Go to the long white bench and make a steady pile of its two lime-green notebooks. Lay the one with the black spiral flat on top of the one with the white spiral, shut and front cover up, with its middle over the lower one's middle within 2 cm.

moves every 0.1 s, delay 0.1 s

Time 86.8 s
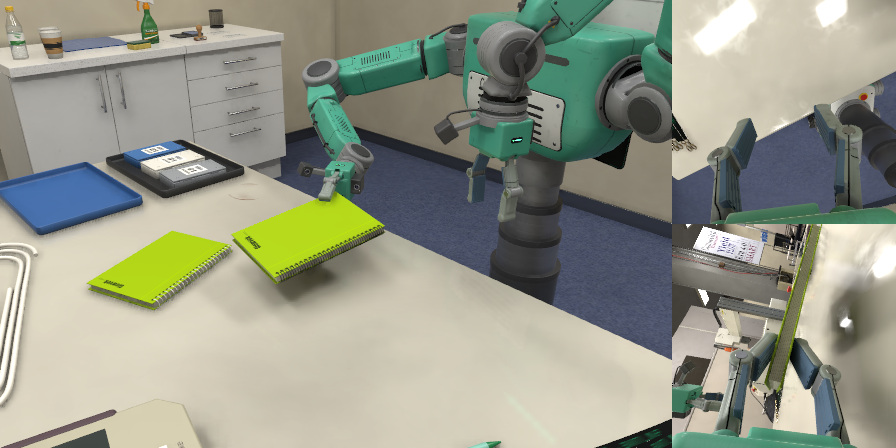C526 R491614496475500403500600500015e489587628 L553591442500600500460500592059e618482448

R449497507499502501500
R449497507
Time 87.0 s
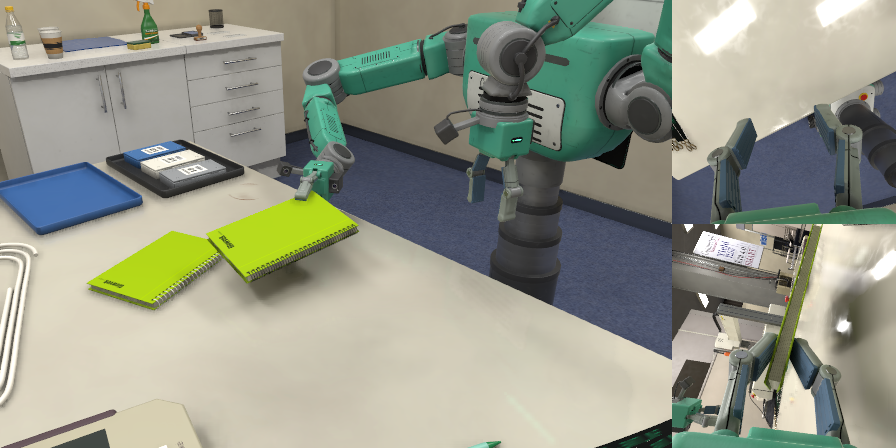C526 R477614498474500403500600500015e489587631 L553591442500600500460500592059e618482448

R449497507498502500500
R448498507498503500500
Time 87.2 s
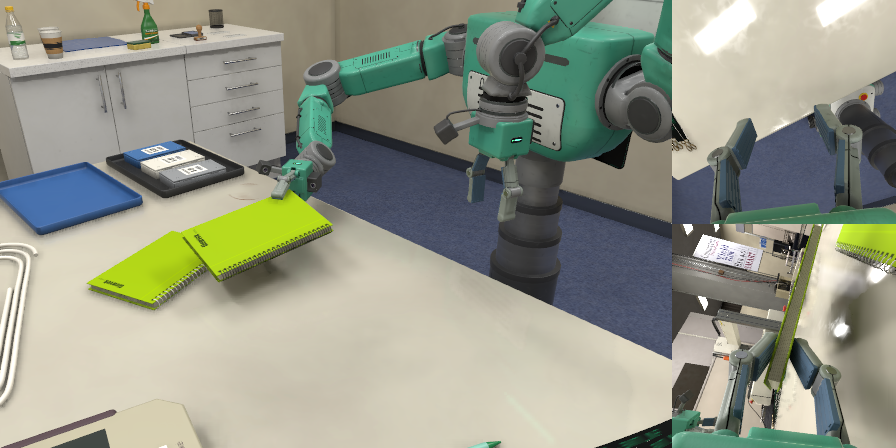C526 R466614499473500404500600501015e490589632 L553591442500600500460500592059e618482448

R448498507e498497491
R449497506499502501500e491478482
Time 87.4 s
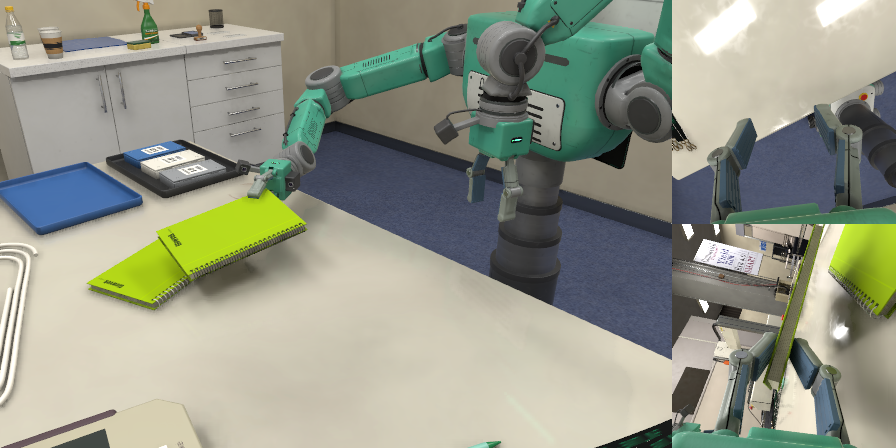C526 R457614500472500404500600500015e491592632 L553591442500600500460500592059e618482448

R450496506499502501500e489471476
R452497505499502500500e492476473
